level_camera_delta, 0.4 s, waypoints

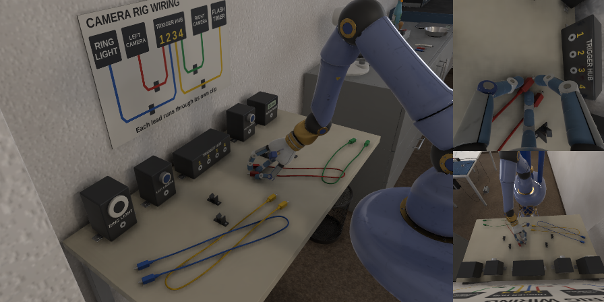R 66 657 902, -70 71 8, -25 -35 90, 24, tips 0 -18 145, 18 11 147, -17 11 146. Base. Camera 1456, -2 54 84, 100 5 0

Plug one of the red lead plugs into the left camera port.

R500507501500500499488t500504502i493496500m506495501 B500500500
